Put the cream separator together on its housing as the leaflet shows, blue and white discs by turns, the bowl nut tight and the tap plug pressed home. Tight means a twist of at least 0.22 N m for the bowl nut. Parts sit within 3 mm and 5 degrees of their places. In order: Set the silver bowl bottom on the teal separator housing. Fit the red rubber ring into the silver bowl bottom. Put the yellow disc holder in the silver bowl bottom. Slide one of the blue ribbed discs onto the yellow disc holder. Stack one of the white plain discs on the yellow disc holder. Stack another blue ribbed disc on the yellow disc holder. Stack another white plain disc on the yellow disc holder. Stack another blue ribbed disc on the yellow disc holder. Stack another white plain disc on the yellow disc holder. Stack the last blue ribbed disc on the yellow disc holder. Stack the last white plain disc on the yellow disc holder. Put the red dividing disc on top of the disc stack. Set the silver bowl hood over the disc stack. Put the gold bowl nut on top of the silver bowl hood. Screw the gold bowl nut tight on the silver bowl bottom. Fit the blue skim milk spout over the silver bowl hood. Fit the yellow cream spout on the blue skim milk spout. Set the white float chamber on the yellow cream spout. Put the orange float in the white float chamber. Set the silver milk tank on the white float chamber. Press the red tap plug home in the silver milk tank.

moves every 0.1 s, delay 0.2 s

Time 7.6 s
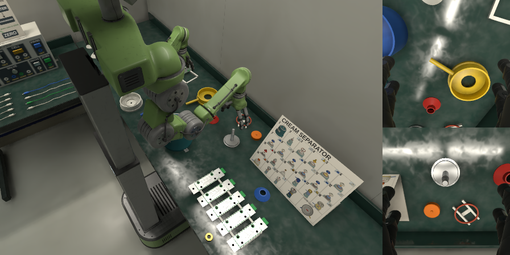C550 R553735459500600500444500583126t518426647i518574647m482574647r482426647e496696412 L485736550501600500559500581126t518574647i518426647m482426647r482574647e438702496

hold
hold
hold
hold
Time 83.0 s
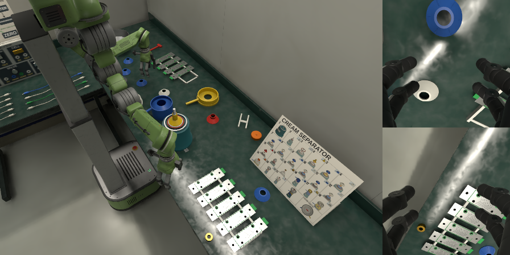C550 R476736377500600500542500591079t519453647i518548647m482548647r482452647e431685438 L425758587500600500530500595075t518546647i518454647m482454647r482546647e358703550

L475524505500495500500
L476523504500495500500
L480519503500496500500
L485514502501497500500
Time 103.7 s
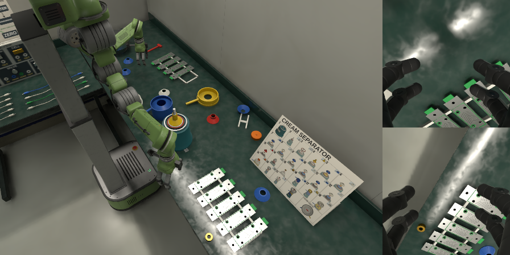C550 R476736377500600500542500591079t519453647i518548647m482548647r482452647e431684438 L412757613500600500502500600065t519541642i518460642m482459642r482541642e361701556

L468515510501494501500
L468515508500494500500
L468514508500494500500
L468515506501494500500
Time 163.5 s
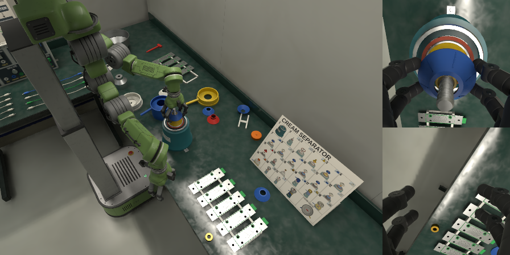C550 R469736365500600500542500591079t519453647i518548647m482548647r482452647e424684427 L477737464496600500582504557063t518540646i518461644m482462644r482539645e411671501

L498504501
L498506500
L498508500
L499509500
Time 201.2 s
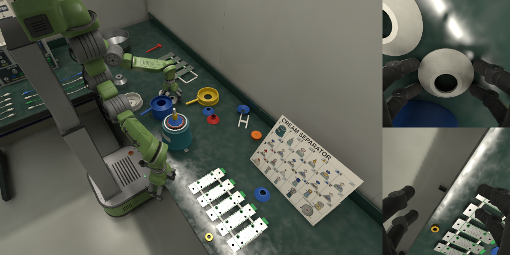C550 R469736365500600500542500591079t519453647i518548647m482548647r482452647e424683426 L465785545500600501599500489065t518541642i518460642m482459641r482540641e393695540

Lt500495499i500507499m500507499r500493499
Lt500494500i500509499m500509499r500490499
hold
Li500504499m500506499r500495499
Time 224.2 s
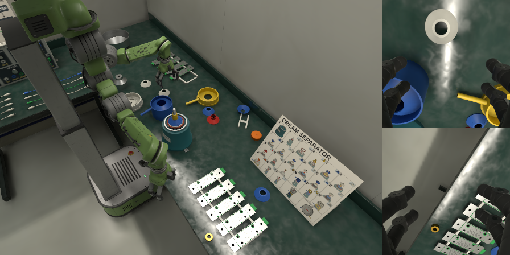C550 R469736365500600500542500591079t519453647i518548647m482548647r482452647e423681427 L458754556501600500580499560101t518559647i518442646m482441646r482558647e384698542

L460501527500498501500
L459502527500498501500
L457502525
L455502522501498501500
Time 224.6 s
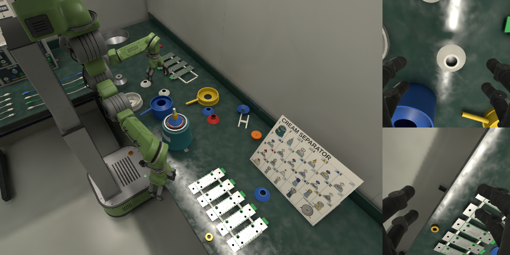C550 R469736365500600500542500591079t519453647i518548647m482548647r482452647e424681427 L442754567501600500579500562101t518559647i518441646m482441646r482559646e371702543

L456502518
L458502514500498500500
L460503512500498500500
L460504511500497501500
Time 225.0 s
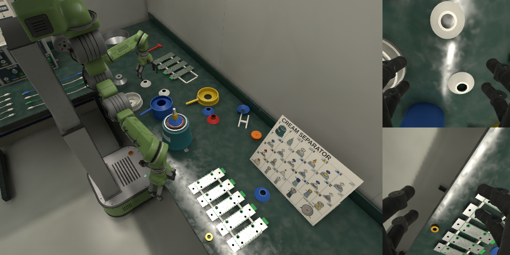C550 R469736365500600500542500591079t519453647i518548647m482548647r482452647e424681427 L424755575500600500577499564101t518559647i518441646m482441646r482559646e358704541

L459504510
L458503508500498501500
L458503506501498501500
L458503506501498500500
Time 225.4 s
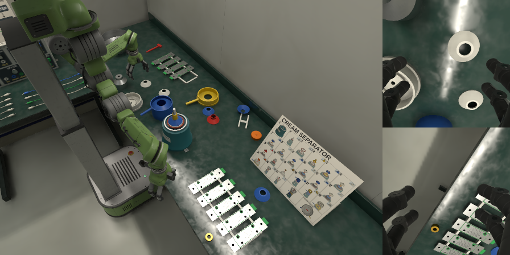C550 R469736365500600500542500591079t519453647i518548647m482548647r482452647e424681426 L408756579501600500575500566101t518559647i518441646m482441646r482559646e347705536

L458503506500498500500
L458504506500497501500
L462506506
L467509506500498501500
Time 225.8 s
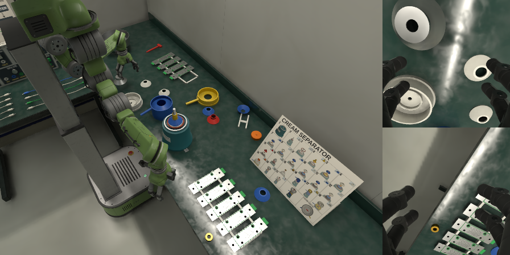C550 R469736365500600500542500591079t519453647i518548647m482548647r482452647e424681426 L391758581501600500573499568101t518559647i518441646m482441646r482559646e339704527

L475511505
L481514504
L485516503
L488518502
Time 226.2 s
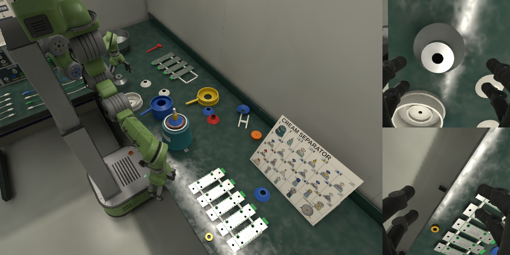C550 R469736365500600500542500591079t519453647i518548647m482548647r482452647e424681427 L378761583501600500571500570101t518559647i518441646m482441646r482559646e337703520

L491517501
L494516501
L497515501
L499515500
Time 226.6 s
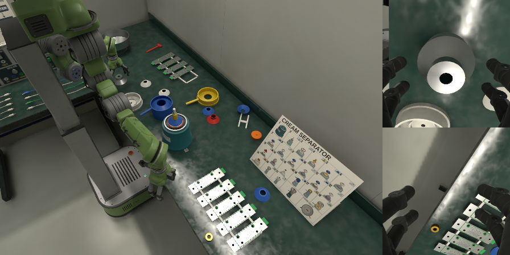C550 R469736365500600500542500591079t519453647i518548647m482548647r482452647e424681427 L374768584500600500571500570101t518559647i518441646m482441646r482559646e337703517

L500514500
L500513500
L500513501
L500513501
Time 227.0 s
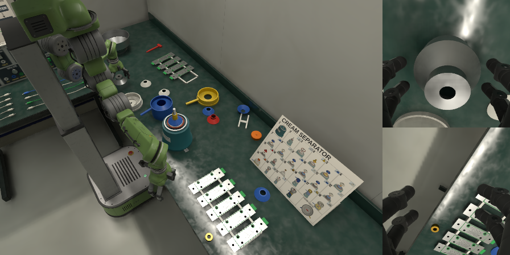C550 R469736365500600500542500591079t519453647i518548647m482548647r482452647e424681427 L374775584500600500571500570101t518559647i518441646m482441646r482559646e337704517

L499509500
hold
hold
hold
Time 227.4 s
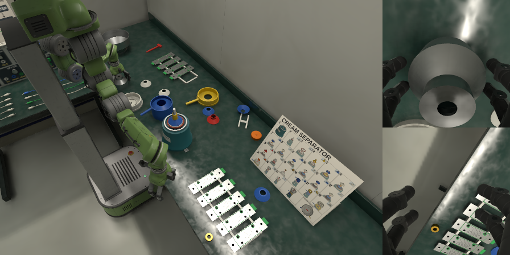C550 R469736365500600500542500591079t519453647i518548647m482548647r482452647e424681427 L374779584500600500571500570101t518559647i518441646m482441646r482559646e337705518

hold
L500500501
hold
L500501501
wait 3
L499500501t500493500i500506500m500506500r500494500
L499500502t500487500i500512500m500512500r500488500
Li500513500m500512500r500488500
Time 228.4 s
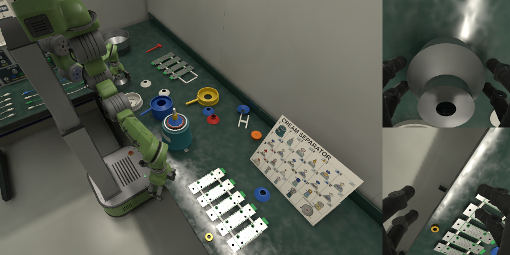C550 R469736365500600500542500591079t519453647i518548647m482548647r482452647e424681427 L374779584500600500571500570101t518559647i518441646m482441646r482559646e337705518

L499500501i500507500m500511499r500493500
Lt500508500i500500501m500501500r500499500
Lt500498501i500514500m500513500r500487500
Lt500487500i500528497m500527498r500472497
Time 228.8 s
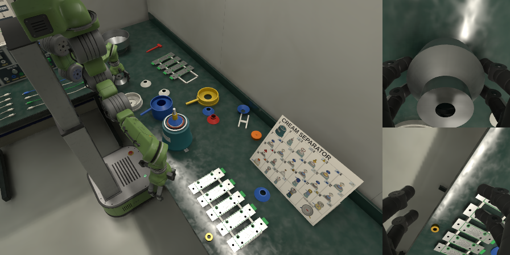C550 R469736365500600500542500591079t519453647i518548647m482548647r482452647e424681427 L374779584500600500571500570083t518549647i518450646m482451646r482549646e337705518

Lt500477498i500538493m500537494r500462493
Lr500461493
Li500535493
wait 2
L499495501
L499489501
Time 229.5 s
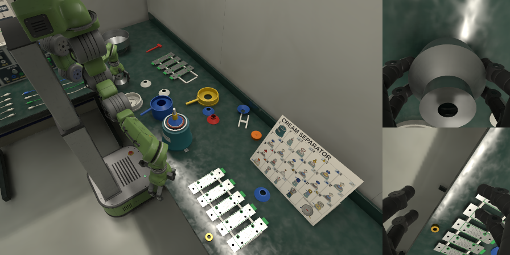C550 R469736365500600500542500591079t519453647i518548647m482548647r482452647e424681427 L374779584500600500571500570079t519549647i518454647m482454647r482548646e337705518

L499485501
L499485500
L500485499
L503485500
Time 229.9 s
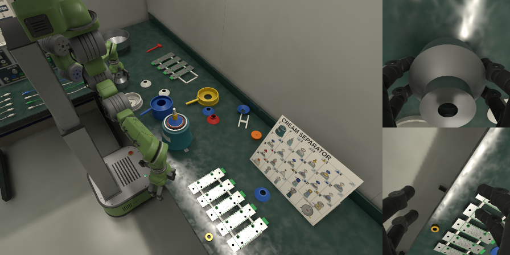C550 R469736365500600500542500591079t519453647i518548647m482548647r482452647e424681427 L374775584500600500571500570079t519549647i518454647m482454647r482548646e337704517

L509488499500502500500
L517491497500503500500
L525494495500504500500
L531497494500505500500
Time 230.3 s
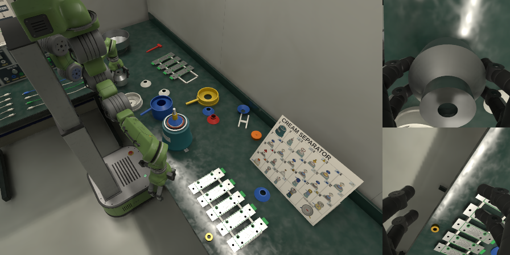C550 R469736365500600500542500591079t519453647i518548647m482548647r482452647e424681427 L375770584500600500572500570079t519549647i518454647m482454647r482548646e337704518

L533498493500506500500
L533499493500506499500
L534499494500506499500
L534499493499506499500
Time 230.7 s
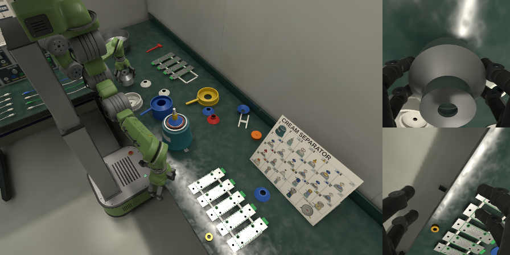C550 R469736365500600500542500591079t519453647i518548647m482548647r482452647e424681427 L387768581499600501576500564079t519549647i518454647m482454647r482548646e337705524

L533498493499506499500
L532498493499506499500
L533498492500505500500
L534498491500505500500
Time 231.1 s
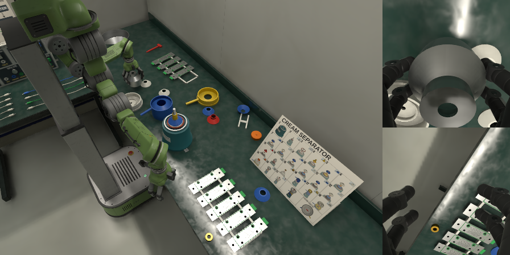C550 R469736365500600500542500591079t519453647i518548647m482548647r482452647e424681427 L402768578500600501582500558079t519549647i518454647m482454647r482548646e341706531

L533499491500506499500
L532500491500506499500
L531500490500506499500
L530499489499507499500
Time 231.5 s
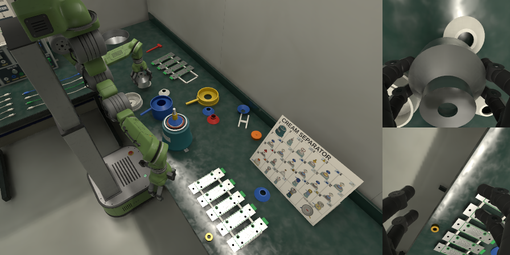C550 R469736365500600500542500591079t519453647i518548647m482548647r482452647e424681427 L416768575499600501586500551079t519549647i518454647m482454647r482548646e349706537

L529498488499507499500
L529498488500507499500
L529498487500507499500
L528498487500507499500
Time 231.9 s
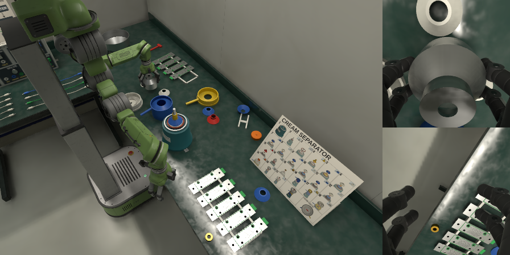C550 R469736365500600500542500591079t519453647i518548647m482548647r482452647e424681427 L429769570499600501591500542079t519549647i518454647m482454647r482548646e359706541

L529498487500506499500
L529498487500506499500
L529498487500507499500
L529499487499507500500
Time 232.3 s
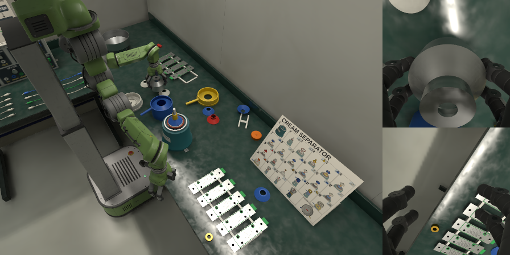C550 R469736365500600500542500591079t519453647i518548647m482548647r482452647e424681427 L442769565500600501594500533079t519549647i518454647m482454647r482548646e368704542

L529500487499507500500
L529499487500507499500
L528499487500507499500
L528499487500506499500
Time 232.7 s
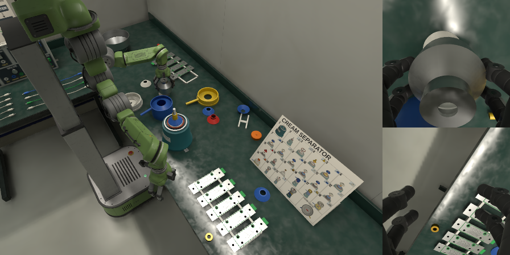C550 R469736365500600500542500591079t519453647i518548647m482548647r482452647e424681427 L455769560499600500597501524079t519549647i518454647m482454647r482548646e380701543

L527500488500506499500
L524502488500506499500
L518504492500505499500
L511507495500503499500
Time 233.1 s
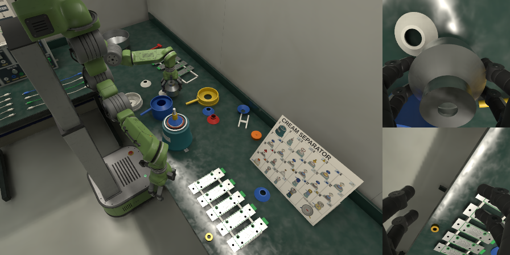C550 R469736365500600500542500591079t519453647i518548647m482548647r482452647e423681427 L467770554499600501599501515079t519549647i518454647m482454647r482548646e392696543

L505509497500502499500
L503510497
L502511498500502499500
L503510498
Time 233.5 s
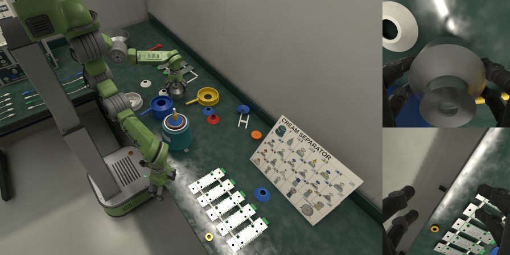C550 R469736365500600500542500591079t519453647i518548647m482548647r482452647e423681427 L473773552500600501600500509079t519549647i518454647m482455647r482548646e399692542

L501506499
hold
hold
hold
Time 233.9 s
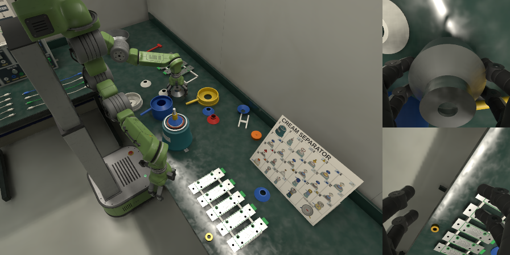C550 R469736365500600500542500591079t519453647i518548647m482548647r482452647e423681427 L474778551500600501600500507079t519549647i518454647m482455647r482548646e402690542

hold
hold
L498498500
hold
hold
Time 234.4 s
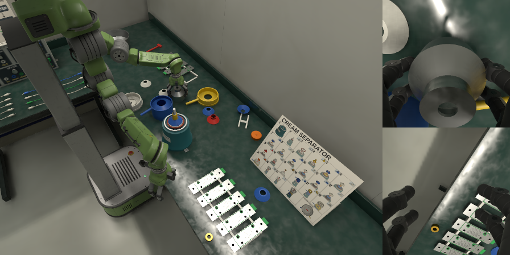C550 R469736365500600500542500591079t519453647i518548647m482548647r482452647e423681427 L474778551500600501600500507079t519549647i518454647m482455647r482548646e401691542

L499498500
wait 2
L498500500
L498501501
L499503501
L499503500
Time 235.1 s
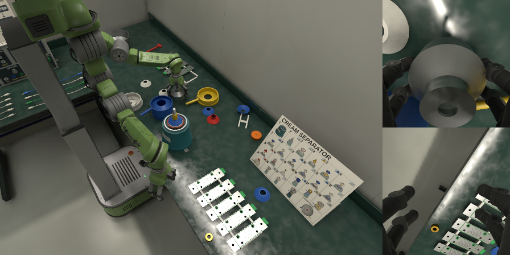C550 R469736365500600500542500591079t519453647i518548647m482548647r482452647e423681427 L474778551500600501600500507079t519549647i518454647m482455647r482548646e401691542

hold
hold
L498500500t499485499i501527496m501526496r501471496
Lt500495500i500509500m500509500r500490500
Lt500501500i500499500m500499500r500501500
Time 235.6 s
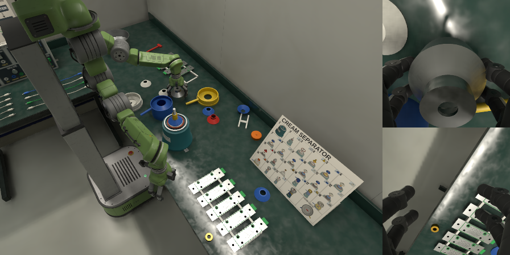C550 R469736365500600500542500591079t519453647i518548647m482548647r482452647e423681427 L474779551500600501600500507079t519549647i518454647m482455646r482548646e402690542

Lt500501500i500499500m500499500r500501500
Lt500501500i500498500m500498500r500501500
Lt500502500i500498500m500498500r500501500
Lt500505500i500494500m500493500r500505500
Lt500505500i500493500m500493500r500506500
Lt500502500r500504500
Lr500501500
hold
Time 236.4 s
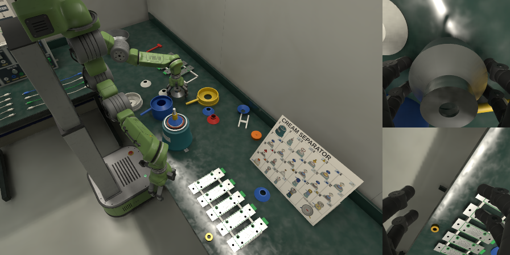C550 R469736365500600500542500591079t519453647i518548647m482548647r482452647e423681427 L474779551500600501600500507093t519556647i518447647m482447647r482555646e402690542

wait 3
L498491500
L498483500
L499477500
L499475500
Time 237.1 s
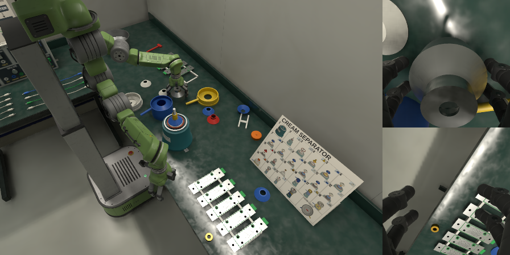C550 R469736365500600500542500591079t519453647i518548647m482548647r482452647e423681427 L474778551500600501600500507095t519556647i518445647m482445647r482556646e401691542

L497475501499500501500
L493476504
L485481510499499500500
L476488516500497500500
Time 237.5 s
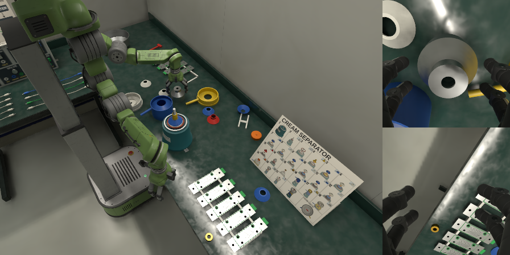C550 R469736365500600500542500591079t519453647i518548647m482548647r482452647e423681427 L474768551500600500600499507095t519556647i518445647m482445647r482556646e398692542

L469495520500496501500
L469498521500496501500
L479500514
L491500506
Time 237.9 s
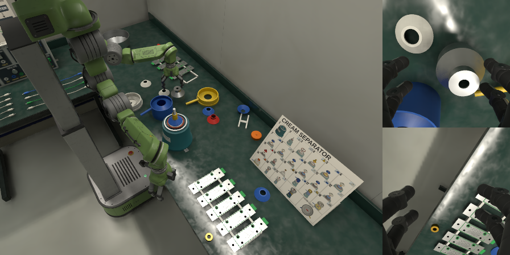C550 R469736365500600500542500591079t519453647i518548647m482548647r482452647e423681427 L466763556501600500599499511095t519556647i518445647m482445647r482556646e389696543

hold
hold
L499500500
hold
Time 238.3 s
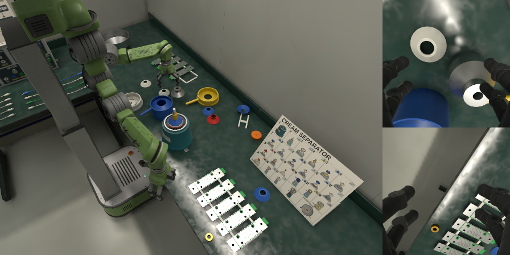C550 R469736365500600500542500591079t519453647i518548647m482548647r482452647e424681427 L460763560500600500599500513095t519556647i518445647m482445647r482556646e385698544

L498500501
hold
hold
L499500500
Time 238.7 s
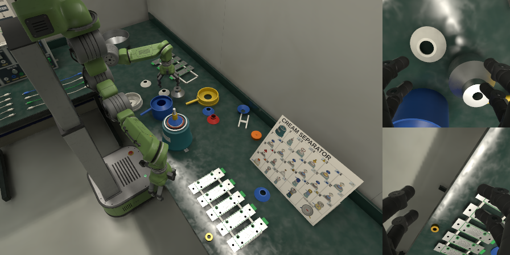C550 R469736365500600500542500591079t519453647i518548647m482548647r482452647e423681427 L460763560500600500599500513095t519556647i518445647m482445647r482556646e385698544

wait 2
L492500504500499500500t500493500i500505500m500506500r500494500
L484500509500498500500t500488499i500511500m500511500r500488500
L476500515500496500500t500489498i500512499m500512497r500487498
L472500519500496500500t500493497i500510495m500507498r500493498
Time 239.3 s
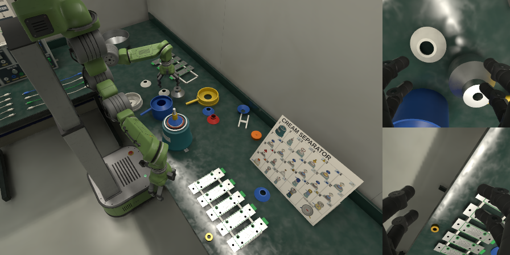C550 R469736365500600500542500591079t519453647i518548647m482548647r482452647e424681427 L460763560500600500599500513093t519554647i518445647m482446647r482555646e384698544

L468501521500496500500t500496497i500505496m500505496r500495496
L468503521500496500500t500503500i500502500m500503499r500497499
L469505519501496500500t500499498i500500499m500501498r500498498
L471506517501496500500i500501499m500500499
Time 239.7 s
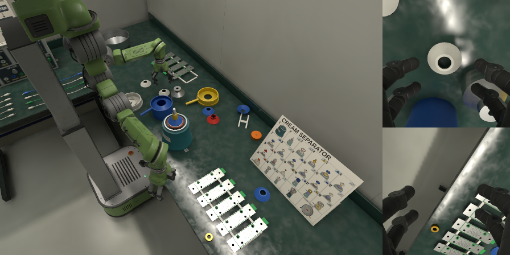C550 R469736365500600500542500591079t519453647i518548647m482548647r482452647e423681427 L449763567500600500598500518067t519542644i518459643m482458644r482542644e375701545

L473508516500496500500
L474511516500497500500
L474512515500497501500
L475511515500497501500
